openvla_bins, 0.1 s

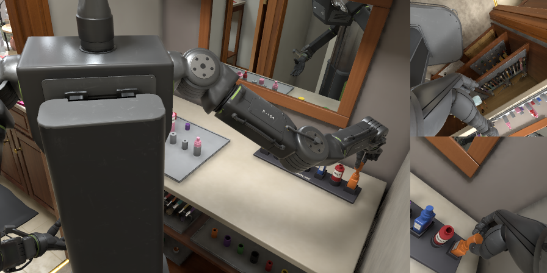R 517 91 1143, -8 83 55, 66 -37 65, 15, tips 13 24 104, 20 51 105, 5 54 105, -8 36 47, -19 35 43. L -389 254 1017, 54 -61 58, -15 -75 -65, 81, tips 13 10 103, 18 -89 104, 3 -90 105, -11 -90 102, -24 -88 86. Base. Camera 1621, 8 -83 -56

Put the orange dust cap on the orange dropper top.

129 129 128 126 130 129 0 128 128 128 128 128 128 128 128 128 128 128 128 128 128 128 128 128 128 128 128 128 255 128 128 128 128 128 128 128 128 128 128 128 128 128 128 128 128 128 128
